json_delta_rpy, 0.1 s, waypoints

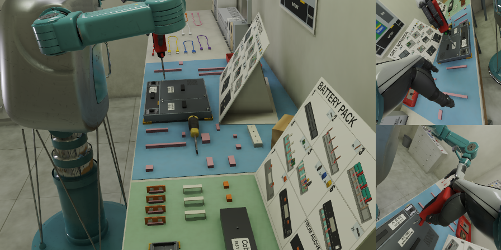R 345 138 214, -2 9 -100, -24 97 9, 35, tips 18 13 124, 21 64 126, 3 63 125. L 323 370 169, 0 0 -100, -63 78 0, 61, tips 15 6 124, 15 -96 127, 6 -43 74. Base. Camera 402 -1372 624, 2 89 -45, 100 -4 -5

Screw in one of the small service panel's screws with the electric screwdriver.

{"right": {"position": {"x": 1.0, "y": -36.4, "z": 2.0}, "rotation": {"roll": -0.1, "pitch": 0.1, "yaw": -6.0}, "grip": 0.21, "thumb": {"thumb_x": 1.3, "thumb_y": 43.8, "thumb_z": -14.0}, "index": {"index_x": -0.7, "index_y": -29.5, "index_z": -14.0}, "middle": {"middle_x": 1.3, "middle_y": -14.6, "middle_z": -5.9}}, "left": {"position": {"x": -0.5, "y": -1.0, "z": 0.8}, "rotation": {"roll": 0.1, "pitch": 0.1, "yaw": 0.0}, "grip": 0.64, "index": {"index_x": -0.3, "index_y": -3.6, "index_z": -1.1}, "middle": {"middle_x": 0.0, "middle_y": 0.1, "middle_z": 0.1}}, "base": {"forward": -0.1, "left": 0.1, "turn_left": 0.0}}
